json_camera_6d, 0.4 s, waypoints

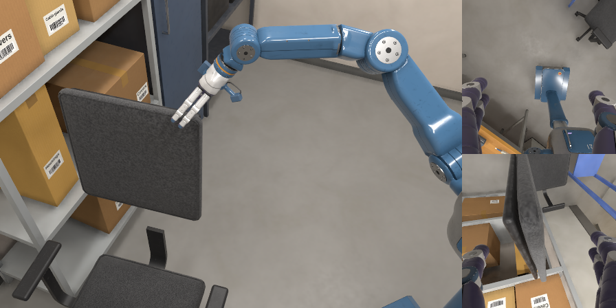R -107 -124 1114, -59 55 58, -29 53 -80, 126, tips 0 -75 145, 12 74 146, -12 74 147. L 315 323 485, -3 68 73, -40 -68 62, 126, tips 0 75 145, 12 -74 147, -12 -74 147. Camera 1188, 3 -68 -73
{"right": {"position": [-0.107, -0.124, 1.114], "rotation": [0.753, 0.640, 0.154, -0.289, 0.532, -0.796], "gripper": 0.126, "thumb": [0.000, -0.075, 0.145], "index": [0.012, 0.074, 0.146], "middle": [-0.012, 0.074, 0.147]}, "left": {"position": [0.315, 0.323, 0.485], "rotation": [-0.917, 0.273, -0.291, -0.398, -0.676, 0.620], "gripper": 0.126, "thumb": [0.000, 0.075, 0.145], "index": [0.012, -0.074, 0.147], "middle": [-0.012, -0.074, 0.147]}}

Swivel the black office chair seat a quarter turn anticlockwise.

{"right": {"position": [-0.078, -0.123, 1.081], "rotation": [0.753, 0.639, 0.158, -0.285, 0.533, -0.797], "gripper": 0.126, "thumb": [0.000, -0.075, 0.145], "index": [0.012, 0.073, 0.146], "middle": [-0.012, 0.074, 0.147]}, "left": {"position": [0.315, 0.322, 0.485], "rotation": [-0.917, 0.272, -0.291, -0.398, -0.677, 0.620], "gripper": 0.126, "thumb": [0.000, 0.075, 0.145], "index": [0.012, -0.074, 0.147], "middle": [-0.012, -0.074, 0.147]}}
